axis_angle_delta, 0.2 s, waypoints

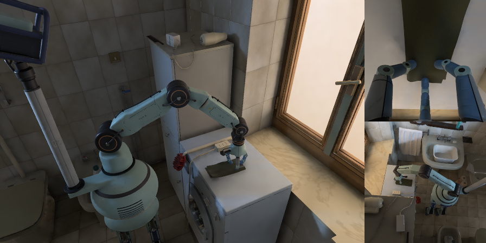R -197 -590 17, -1 0 -100, 87 -49 0, 45, tips 0 -30 146, 26 16 147, -27 15 147. Camera -956 -22 940, 78 -28 -56, -38 -92 -6

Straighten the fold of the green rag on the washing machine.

position: 0.0 0.0 0.9; rotation: 0.61 0.74 -0.26 0.3; gripper: 6.0; thumb: 0.0 -0.7 0.0; index: 0.7 0.4 0.0; middle: -0.7 0.5 0.0
